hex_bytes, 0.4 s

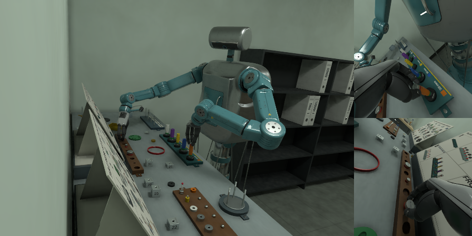R -254 473 1235, 0 100 0, -12 0 -99, 18, tips 15 29 124, 25 62 126, 6 62 125. L 112 411 1091, 0 100 0, 40 0 -92, 9, tips 15 -32 124, 24 -57 125, 6 -56 125. Base. Camera 514, 3 26 96, 100 -10 0

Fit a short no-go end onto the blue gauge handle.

8F67A453B8007FA772F6A8078287F77FA7F17F68077F18017DB806781800800800D7F7F389681F8107AB8128007AD810800800800
